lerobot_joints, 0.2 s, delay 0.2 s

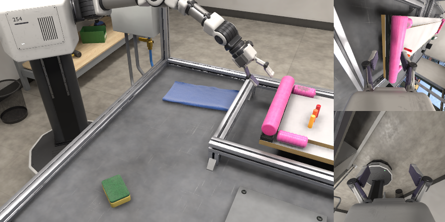R joints 118 0 68 0 -50 0, 679 -248 91, 0 0 -100, 0 -100 0, 96. L joints 117 43 44 -43 -23 121, 694 787 194, 52 51 -68, 49 48 73, 59. Torso joints 615. Camera 1560 158 824, -77 22 -60, 30 95 -4
{"right_j1.pos": 117.9, "right_j2.pos": 0.1, "right_j3.pos": 68.1, "right_j4.pos": -0.1, "right_j5.pos": -49.8, "right_j6.pos": 0.0, "right_grip.pos": 100, "left_j1.pos": 117.3, "left_j2.pos": 43.3, "left_j3.pos": 44.3, "left_j4.pos": -43.4, "left_j5.pos": -22.7, "left_j6.pos": 120.5, "left_grip.pos": 61, "t1.pos": 614.5}

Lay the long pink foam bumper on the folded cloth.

{"right_j1.pos": 118.2, "right_j2.pos": 0.1, "right_j3.pos": 68.0, "right_j4.pos": -0.1, "right_j5.pos": -50.1, "right_j6.pos": 0.0, "right_grip.pos": 100, "left_j1.pos": 121.3, "left_j2.pos": 43.0, "left_j3.pos": 43.3, "left_j4.pos": -43.0, "left_j5.pos": -27.0, "left_j6.pos": 118.1, "left_grip.pos": 61, "t1.pos": 574.1}
